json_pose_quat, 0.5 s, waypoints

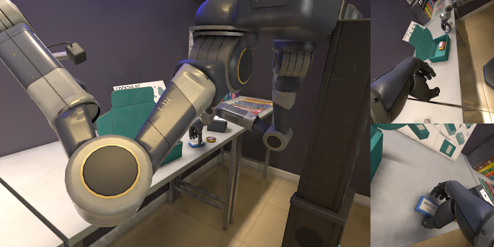R 511 -280 915, 1 -1 -100, 92 -40 2, 70, tips 15 4 124, 21 89 125, 4 89 125, -13 90 121, -27 91 109. L 349 387 1191, 5 -8 -100, -53 84 -9, 29, tips 15 -25 124, 21 -69 126, 4 -69 125, -12 -70 121, -27 -72 109. Base. Camera -174 609 1368, 62 -72 -31, -75 -66 4
{"right": {"position": [0.511, -0.280, 0.915], "rotation": [0.007, 0.837, 0.547, 0.004], "gripper": 0.070, "thumb": [0.015, 0.004, 0.124], "index": [0.021, 0.089, 0.125], "middle": [0.004, 0.089, 0.125], "ring": [-0.013, 0.090, 0.121], "little": [-0.027, 0.091, 0.109]}, "left": {"position": [0.349, 0.387, 1.191], "rotation": [0.012, -0.275, 0.960, -0.043], "gripper": 0.029, "thumb": [0.015, -0.025, 0.124], "index": [0.021, -0.069, 0.126], "middle": [0.004, -0.069, 0.125], "ring": [-0.012, -0.070, 0.121], "little": [-0.027, -0.072, 0.109]}, "base": [0.000, 0.000, 0.000]}

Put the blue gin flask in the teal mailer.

{"right": {"position": [0.511, -0.280, 0.897], "rotation": [0.011, 0.839, 0.543, 0.002], "gripper": 0.069, "middle": [0.004, 0.088, 0.125], "little": [-0.028, 0.091, 0.108]}, "left": {"thumb": [0.015, -0.024, 0.124], "index": [0.021, -0.070, 0.125], "middle": [0.004, -0.070, 0.125], "little": [-0.027, -0.073, 0.109]}}
